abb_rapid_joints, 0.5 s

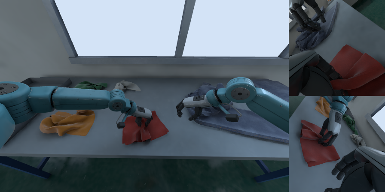R joints 66 59 -48 117 85 -68 -10, 489 -198 94, 2 3 -100, 50 86 4, 31, tips 15 24 124, 21 70 126, 4 70 125. L joints 102 28 -107 101 86 -35 -1, 495 -2 16, 1 -3 -100, -26 96 -3, 11, tips 15 -29 124, 21 -52 126, 4 -58 125. Torso joints 203. Base. Head 0 40. Camera 198 0 465, 77 0 -64, 0 -100 0
T_ROB_R: MoveAbsJ [66.4,59.3,-48.1,117.3,84.9,-67.6,-10.5], vmax, fine, tool0;
T_ROB_R: g_MoveTo 30.7;
T_ROB_R: Set_thumb [15.1,24.2,124.1];
T_ROB_R: Set_index [20.9,70.1,125.6];
T_ROB_R: Set_middle [4.1,69.7,125.3];
T_ROB_L: MoveAbsJ [102.4,27.7,-106.8,101.3,86.3,-34.8,-0.9], vmax, fine, tool0;
T_ROB_L: g_MoveTo 10.8;
T_ROB_L: Set_thumb [15.0,-29.0,124.2];
T_ROB_L: Set_index [21.1,-52.0,126.1];
T_ROB_L: Set_middle [4.1,-57.6,125.2];
Set_torso [202.9];
Set_base [0.0,0.0,0.0];
Set_head [0.0,40.0];

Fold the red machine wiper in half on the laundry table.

T_ROB_R: MoveAbsJ [66.4,59.2,-48.1,117.2,84.9,-67.6,-10.5], vmax, fine, tool0;
T_ROB_R: g_MoveTo 30.9;
T_ROB_R: Set_thumb [15.3,23.9,124.2];
T_ROB_R: Set_index [20.9,70.3,125.6];
T_ROB_R: Set_middle [4.1,69.8,125.2];
T_ROB_L: MoveAbsJ [102.2,27.7,-106.9,101.2,86.3,-34.8,-1.0], vmax, fine, tool0;
T_ROB_L: g_MoveTo 0.0;
T_ROB_L: Set_thumb [18.0,-61.5,113.1];
T_ROB_L: Set_index [18.7,-31.7,116.4];
T_ROB_L: Set_middle [4.2,-46.6,120.9];
Set_base [0.1,0.1,0.0];
